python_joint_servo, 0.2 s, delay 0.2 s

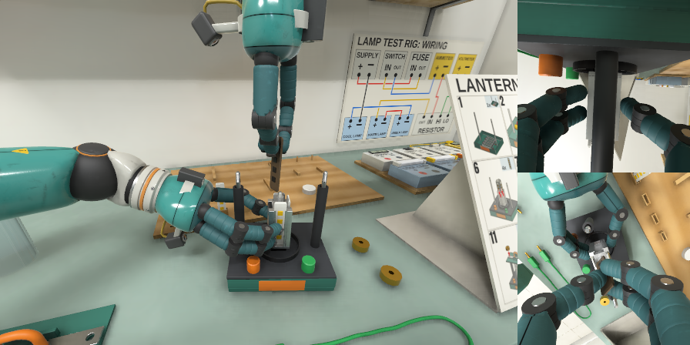R joints 118 53 -103 109 107 -69 104, 424 -107 1010, 7 -4 -100, 86 -51 8, 0, tips 0 -6 144, 12 5 145, -12 7 146. L joints 62 31 -66 75 -44 50 3, 425 -103 892, -25 -91 -34, 96 -27 0, 31, tips 0 25 146, 12 -24 147, -12 -24 147. Torso joints 486. Base. Head -16 24. Camera 197 -25 1077, 88 -25 -41, -27 -96 0
right.servo_j([2.064, 0.920, -1.799, 1.897, 1.868, -1.210, 1.811])
right.gripper.move(0.000)
right.move_thumb(0.000, -0.006, 0.144)
right.move_index(0.012, 0.005, 0.145)
right.move_middle(-0.012, 0.007, 0.146)
left.servo_j([1.083, 0.542, -1.144, 1.311, -0.762, 0.881, 0.054])
left.gripper.move(0.031)
left.move_thumb(0.000, 0.025, 0.146)
left.move_index(0.012, -0.024, 0.147)
left.move_middle(-0.012, -0.024, 0.147)
torso.move(0.486)
base.move(0.000, 0.000, 0.000)
head.move(-0.278, 0.419)

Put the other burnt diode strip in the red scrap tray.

right.servo_j([2.003, 0.981, -1.723, 1.978, 1.780, -1.196, 1.079])
right.move_thumb(0.000, 0.003, 0.140)
right.move_index(0.012, 0.001, 0.143)
right.move_middle(-0.012, -0.002, 0.142)
left.servo_j([1.162, 0.614, -1.135, 1.433, -0.754, 0.851, 0.181])
left.gripper.move(0.044)
left.move_thumb(0.000, 0.032, 0.146)
left.move_index(0.012, -0.029, 0.147)
left.move_middle(-0.012, -0.030, 0.147)
head.move(-0.277, 0.418)
